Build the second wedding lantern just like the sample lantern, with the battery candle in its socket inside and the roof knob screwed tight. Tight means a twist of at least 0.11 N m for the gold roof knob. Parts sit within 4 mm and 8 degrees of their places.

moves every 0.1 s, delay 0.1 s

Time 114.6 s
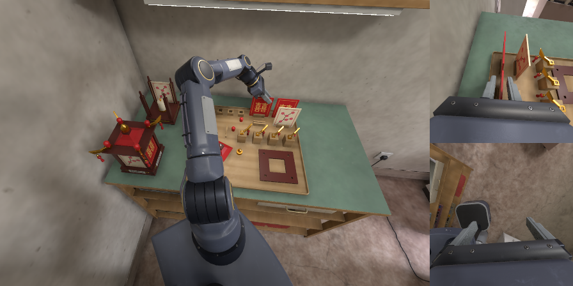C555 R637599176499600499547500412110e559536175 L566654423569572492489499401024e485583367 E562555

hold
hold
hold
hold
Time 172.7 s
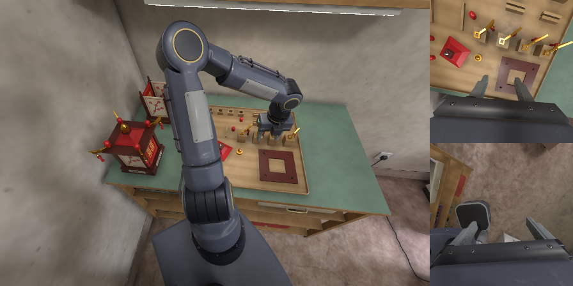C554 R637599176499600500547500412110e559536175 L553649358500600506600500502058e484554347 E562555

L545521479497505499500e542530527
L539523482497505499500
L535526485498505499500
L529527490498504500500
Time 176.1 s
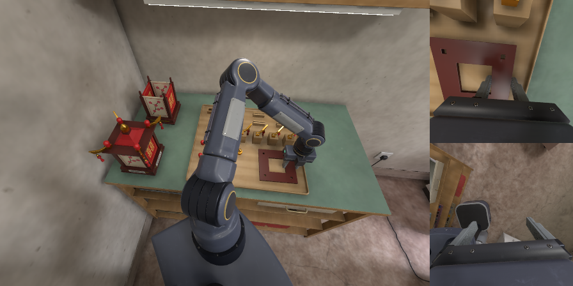C555 R636599176499600500547500412110e558536175 L581682347500600500600500490042e516583365 E562555

L500500499500500500490
L500500500500500500490
L499500500500500500490
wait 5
L499497499
L500493499
L500487500
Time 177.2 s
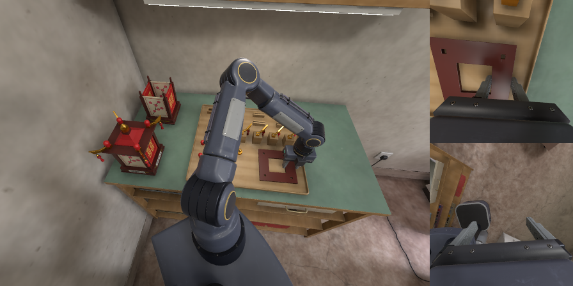C555 R636599176499600500547500412110e558536175 L581682347500600500600500490042e516583365 E562555

L500482500
L498481500
L497482500
L498489500
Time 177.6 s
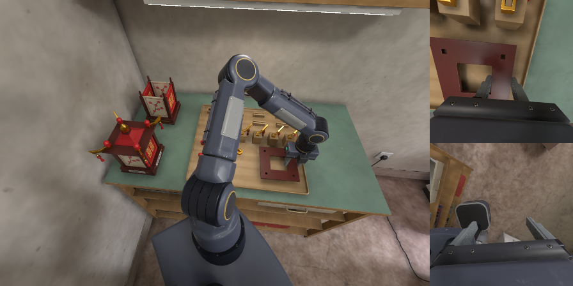C555 R636599176499600500547500412110e558536175 L581676347500600500600500490042e515579363 E562555

L499495500
hold
hold
L497487500e494496500
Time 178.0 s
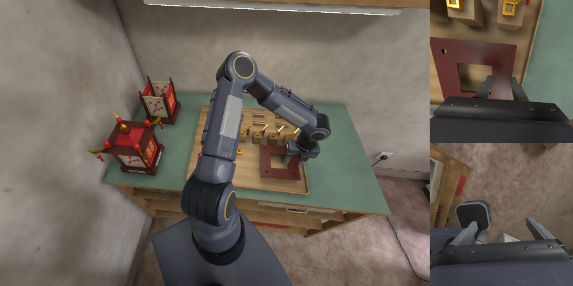C555 R636599176499600500547500412110e558536175 L581673347500600500600500490042e514578363 E562555

L493474501e487488497
L489464503e481480493
L486462506e478478490
L483467509e477480491
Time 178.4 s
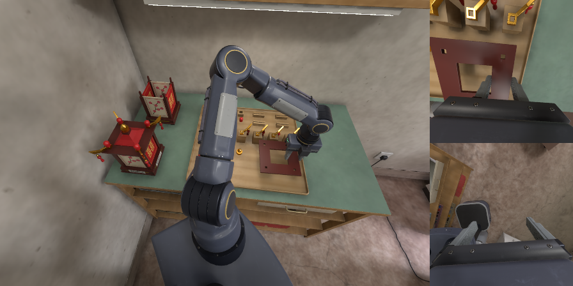C555 R636599176499600500547500412110e558536175 L578663348500600500600500490042e509573362 E562555

L479474512e475483492
L475480515
L471482519
L467484523
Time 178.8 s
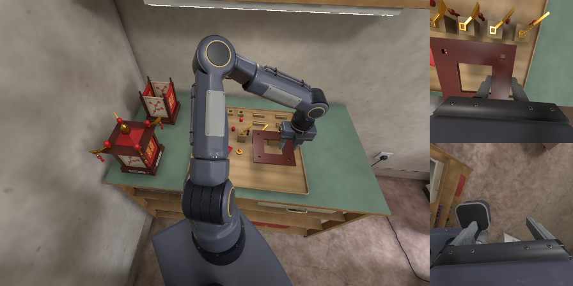C555 R637600176499600500547500412110e558536175 L569652353500600500600500490042e498565358 E562555

L464485527e467487486
L463487528e469489486
L460488531e470489485
L459489531e473489484
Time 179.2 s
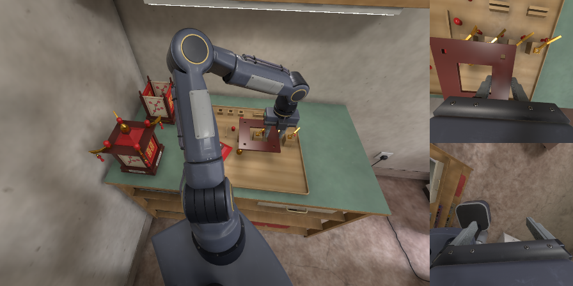C555 R637599176499600500547500412110e559536175 L555646364500600500600499490042e485559352 E562555

L458490532e476491484
L459490532e479492484
L460491531e482494486
L460491529e484495487
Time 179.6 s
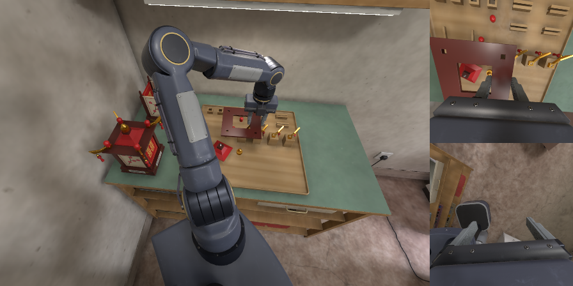C555 R637599176499600500547500412110e559536175 L538643377500600500600499490042e475555345 E562555

L461491526e485496489
L461490526e487497491
L462490526e488499493
L463490526e489502496
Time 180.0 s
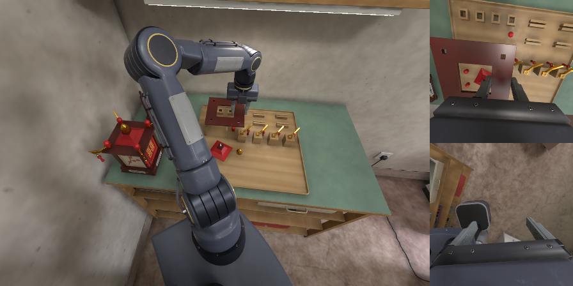C555 R637599176499600500547500412110e559536175 L521639390501600500600499490042e467554339 E562555

L463490527500501501500
L463490528
L463491527
L463492526
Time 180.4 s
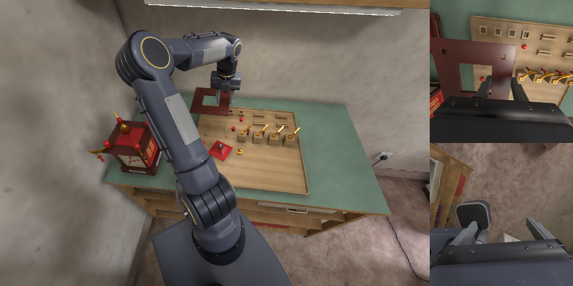C555 R637599176499600500547500412110e559536175 L507635400500600499599500489042e464555339 E562555

L463493526e489511506
L461493525e488513506
L462494522
L460495520
